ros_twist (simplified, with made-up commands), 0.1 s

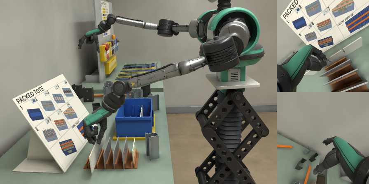R 727 -349 331, 20 -2 -98, 97 -9 21, 96, tips 15 -12 123, 23 106 124, 6 106 125, -10 40 66, -21 39 59. L 544 453 87, -1 0 -100, -100 0 1, 0, tips 15 -41 124, 25 -53 125, 7 -53 126, -10 -40 61, -21 -40 55. Base. Camera 329 1396 507, 6 -97 -25, -100 -5 -4

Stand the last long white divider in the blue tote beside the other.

right_twist: {linear: {x: 0.000, y: 0.000, z: 0.000}, angular: {x: 0.00, y: 0.00, z: 0.00}}
right_gripper: {position: 0.096}
right_thumb: {thumb_x: 0.000, thumb_y: 0.000, thumb_z: 0.000}
right_index: {index_x: 0.000, index_y: 0.000, index_z: 0.000}
right_middle: {middle_x: 0.000, middle_y: 0.000, middle_z: 0.000}
right_ring: {ring_x: 0.000, ring_y: 0.000, ring_z: 0.000}
right_little: {little_x: 0.000, little_y: 0.000, little_z: 0.000}
left_twist: {linear: {x: -0.007, y: 0.004, z: 0.085}, angular: {x: 0.00, y: 0.00, z: 0.00}}
left_gripper: {position: 0.000}
left_thumb: {thumb_x: 0.000, thumb_y: 0.000, thumb_z: 0.000}
left_index: {index_x: 0.000, index_y: 0.000, index_z: 0.000}
left_middle: {middle_x: 0.000, middle_y: 0.000, middle_z: 0.000}
left_ring: {ring_x: 0.000, ring_y: 0.000, ring_z: -0.009}
left_little: {little_x: 0.000, little_y: -0.006, little_z: -0.014}
cmd_vel: {linear: {x: 0.000, y: 0.000}, angular: {z: 0.00}}
